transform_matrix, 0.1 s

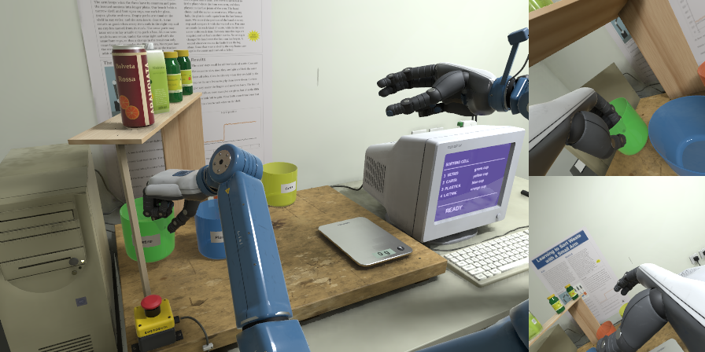R 688 7 415, 56 77 -31, 83 -52 21, 110, tips 21 0 177, 34 130 178, 9 134 178, -14 57 94, -30 55 84. L 874 480 125, 30 25 -92, -70 -60 -39, 0, tips 22 -55 176, 33 -76 177, 11 -74 177, -14 -58 85, -30 -58 77. Camera 51 577 542, 86 -37 -35, -39 -92 -1
right matrix: -0.003 0.829 0.559 0.688 0.375 -0.517 0.769 0.007 0.927 0.212 -0.310 0.415; gripper: 0.110; thumb: 0.021 0.000 0.177; index: 0.034 0.130 0.178; middle: 0.009 0.134 0.178; ring: -0.014 0.057 0.094; little: -0.030 0.055 0.084
left matrix: 0.651 -0.697 0.301 0.874 -0.759 -0.602 0.247 0.480 0.009 -0.389 -0.921 0.125; gripper: 0.000; thumb: 0.022 -0.055 0.176; index: 0.033 -0.076 0.177; middle: 0.011 -0.074 0.177; ring: -0.014 -0.058 0.085; little: -0.030 -0.058 0.077

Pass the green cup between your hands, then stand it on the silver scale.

right matrix: -0.056 0.893 0.447 0.689 0.457 -0.375 0.807 0.014 0.888 0.250 -0.387 0.404; gripper: 0.092; thumb: 0.021 0.010 0.177; index: 0.034 0.119 0.178; middle: 0.009 0.123 0.178; little: -0.029 0.055 0.085
left matrix: 0.651 -0.700 0.293 0.826 -0.759 -0.602 0.247 0.460 0.004 -0.383 -0.924 0.135; thumb: 0.024 -0.080 0.166; index: 0.031 -0.066 0.173; middle: 0.008 -0.061 0.171; ring: -0.014 -0.059 0.081; little: -0.030 -0.059 0.074
